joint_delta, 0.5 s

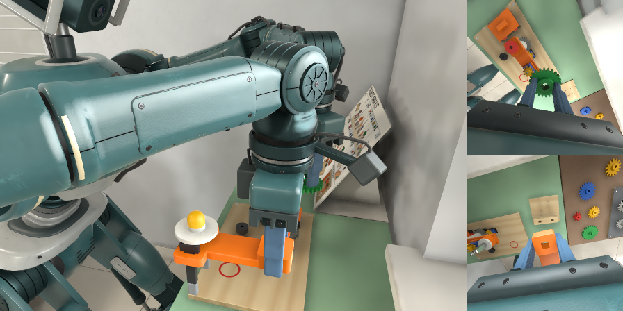R joints 119 46 -105 100 -69 93 -128, 451 -210 978, 0 0 -100, 0 -100 0, 39. L joints 111 13 -96 81 110 -91 111, 471 8 970, 1 0 -100, 69 -73 1, 31. Torso joints 280. Base. Camera 483 -530 1253, -23 88 -42, 97 25 0

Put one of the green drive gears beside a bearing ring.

R501500500499501501500490 L511499511571515512567491 B500500500
